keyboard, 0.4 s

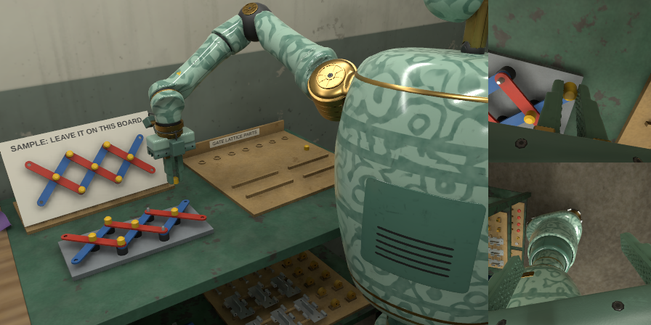R 705 296 908, 0 100 0, 82 0 -57, 110. L -192 536 1064, 1 100 0, 84 0 55, 15. Base. Camera 628, -1 42 91, 100 3 0

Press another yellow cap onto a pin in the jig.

L> a47 f7 s58 x15
